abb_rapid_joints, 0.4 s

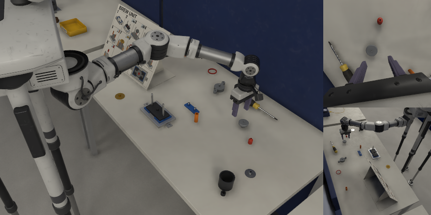R joints -29 94 104 63 80 80 41, 886 -17 88, -1 0 -100, -96 -29 1, 60. Torso joints 672. Base. Camera 244 -856 988, 25 71 -66, 94 -33 0
MoveAbsJ [-29.3,94.0,103.6,63.3,79.7,80.1,40.7], vmax, fine, tool0;
g_MoveTo 60.4;
Set_torso [672.2];
Set_base [0.0,0.0,0.0];

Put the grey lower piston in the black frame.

MoveAbsJ [-24.5,91.6,104.3,56.2,80.6,79.0,42.7], vmax, fine, tool0;
Set_base [0.1,0.0,0.0];
